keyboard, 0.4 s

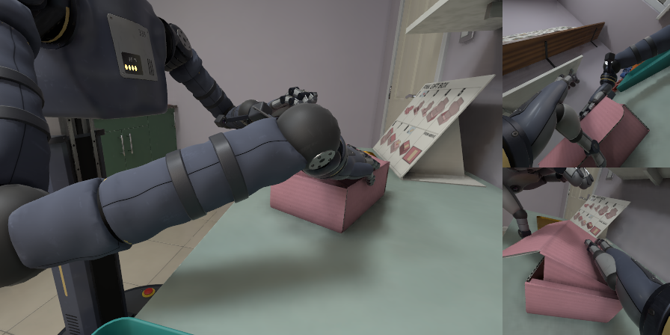R 144 167 441, 7 86 50, 77 -37 53, 32, tips 54 101 79, 27 143 97, 4 153 102, -18 145 98, -32 105 102. L 85 85 512, 42 61 -67, -16 78 61, 96, tips 15 36 106, 21 -130 106, 4 -130 108, -12 -131 104, -30 -124 85. Base. Camera 1011, 0 27 96, 100 -1 0

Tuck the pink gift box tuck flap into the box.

R> a1 r4 w2 i2 j2 x1 little 0 -5 3 L> d3 r4 s6 k1
